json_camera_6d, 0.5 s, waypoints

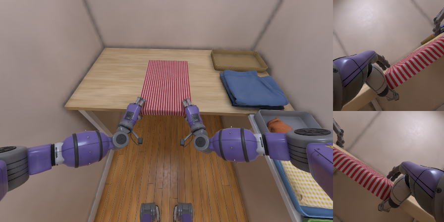R 101 -6 647, -13 -22 97, -11 -97 -23, 75, tips 15 2 125, 24 92 125, 6 92 125, -10 40 66. L -134 -13 651, 17 -20 96, -15 96 23, 75, tips 15 -2 125, 24 -92 126, 7 -92 126, -10 -40 66. Base. Head 0 54. Camera 1314, 0 -58 -81
{"right": {"position": [0.101, -0.006, 0.647], "rotation": [-0.986, 0.135, -0.098, -0.109, -0.967, -0.232], "gripper": 0.075, "thumb": [0.015, 0.002, 0.125], "index": [0.024, 0.092, 0.125], "middle": [0.006, 0.092, 0.125], "ring": [-0.010, 0.040, 0.066]}, "left": {"position": [-0.134, -0.013, 0.651], "rotation": [0.974, 0.187, -0.132, -0.153, 0.961, 0.231], "gripper": 0.075, "thumb": [0.015, -0.002, 0.125], "index": [0.024, -0.092, 0.126], "middle": [0.007, -0.092, 0.126], "ring": [-0.010, -0.040, 0.066]}, "base": [0.000, 0.000, 0.000], "head": [-0.001, 0.948]}

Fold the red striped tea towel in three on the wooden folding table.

{"right": {"position": [0.103, -0.003, 0.643], "rotation": [-0.982, 0.153, -0.110, -0.088, -0.889, -0.449], "gripper": 0.075, "thumb": [0.015, 0.001, 0.125], "index": [0.024, 0.092, 0.125], "middle": [0.006, 0.092, 0.125], "ring": [-0.010, 0.040, 0.066]}, "left": {"position": [-0.136, -0.009, 0.648], "rotation": [0.969, 0.201, -0.144, -0.117, 0.886, 0.449], "gripper": 0.075, "thumb": [0.015, -0.002, 0.125], "index": [0.024, -0.092, 0.126], "middle": [0.007, -0.092, 0.126], "ring": [-0.010, -0.040, 0.066]}, "base": [0.000, 0.000, 0.000], "head": [-0.001, 0.947]}
